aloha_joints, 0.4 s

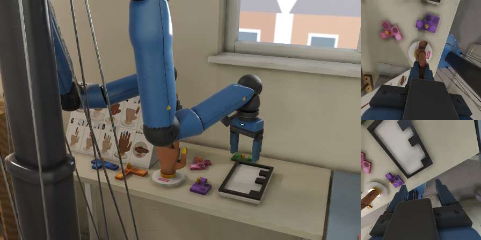R joints 22 -3 110 0 -108 -10, 390 -341 179, 0 0 -100, -21 -98 0, 74. L joints -43 6 100 2 -103 -37, 371 -66 178, 1 -7 -100, -98 -17 0, 14. Torso joints 842. Base. Camera -656 -769 741, 78 50 -37, 54 -84 0
[-0.747, 0.109, 1.741, 0.041, -1.792, -0.639, 0.15, 0.383, -0.045, 1.924, -0.003, -1.879, -0.174, 0.79, 0.842, 0.000, 0.000, 0.000]

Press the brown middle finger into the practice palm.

[-0.746, 0.109, 1.734, 0.041, -1.785, -0.640, 0.40, 0.384, -0.044, 1.922, -0.003, -1.880, -0.175, 0.79, 0.841, 0.000, 0.000, 0.000]
